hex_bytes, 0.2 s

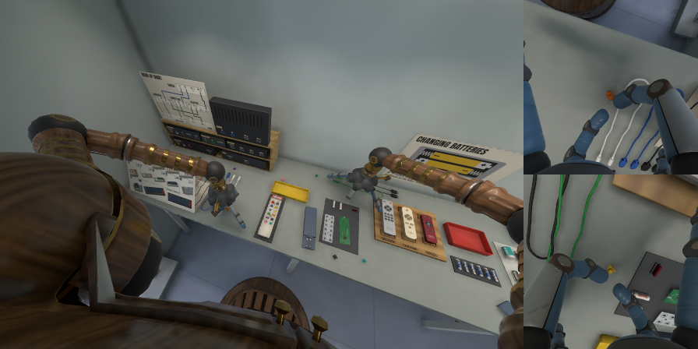R 482 799 497, -1 100 0, -72 0 -69, 17, tips 0 -19 163, 144 0 159, 0 18 163, -146 0 158. L -182 800 421, 0 100 0, -75 0 -66, 17, tips 0 18 163, 146 0 157, 0 -18 163, -145 0 158. Base. Head 20 52. Camera 839, 0 79 62, 100 0 0

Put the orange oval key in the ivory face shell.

800800800800800800E9B8008008008008008008008008008008008007FD801822800800800E94800800800800800800800800800800800800800800800800800
